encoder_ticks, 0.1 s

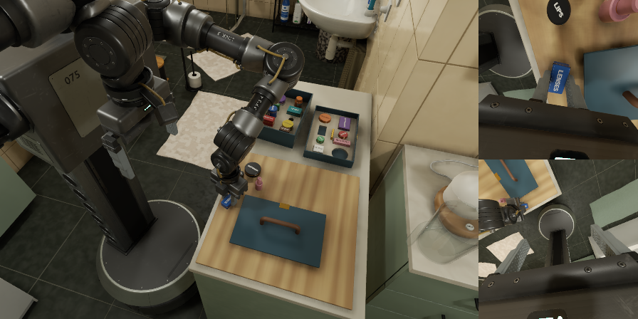R joints 131 19 -85 121 -84 43 -165, 371 -109 460, 0 0 -100, 0 -100 0, 110. L joints 82 12 -117 110 -66 -17 88, 396 104 28, 0 0 -100, 99 -15 0, 27. Torso joints 772. Camera 692 -347 868, -32 56 -77, 86 51 0
3540,2267,1081,3422,1090,2534,176,110,2979,2187,722,3304,1301,1854,3046,27,772

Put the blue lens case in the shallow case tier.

3540,2268,1081,3423,1090,2534,176,110,2984,2187,726,3307,1297,1859,3050,1,772
